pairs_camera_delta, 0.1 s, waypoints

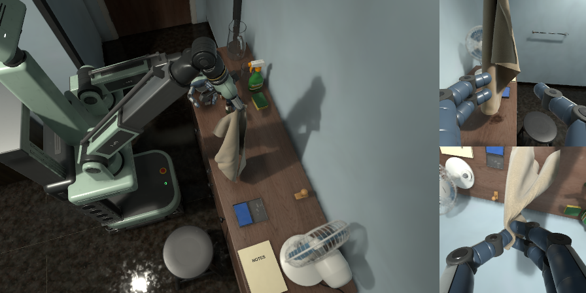R 60 -130 909, 41 43 80, -42 -69 59, 0, tips 0 -8 143, 12 5 146, -12 3 146. L -60 -187 1199, 30 90 -32, -95 27 -14, 54, tips 0 36 145, 12 -35 146, -12 -35 146. Camera 2134, 0 -45 -89

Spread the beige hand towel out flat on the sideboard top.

R: position x=+0 y=+0 z=+0 rotation rx=+0.0 ry=+0.1 rz=+0.1 thumb thumb_x=+0 thumb_y=+33 thumb_z=-24 index index_x=+0 index_y=-28 index_z=-17 middle middle_x=+0 middle_y=-30 middle_z=-20 | L: position x=+0 y=+0 z=+0 rotation rx=+0.3 ry=+0.1 rz=+0.4 grip=+1 thumb thumb_x=+0 thumb_y=+0 thumb_z=+0 index index_x=+0 index_y=+0 index_z=+0 middle middle_x=+0 middle_y=+0 middle_z=+0
